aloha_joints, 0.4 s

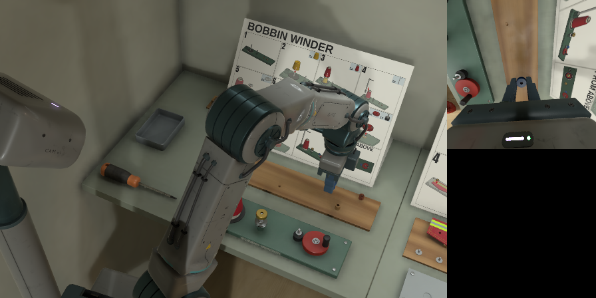R joints 36 19 9 106 -4 55 -107, 468 -226 61, 0 0 -100, 99 -16 0, 20. Torso joints 356. Base. Camera -419 -249 1046, 66 21 -72, 31 -95 1
[0.634, 0.329, 0.155, 1.855, -0.062, 0.960, -1.864, 0.18, 0.356, 0.000, 0.000, 0.000]

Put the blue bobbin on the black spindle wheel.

[0.693, 0.103, 0.143, 2.084, -0.018, 0.956, -1.952, 0.09, 0.356, 0.000, 0.000, 0.000]
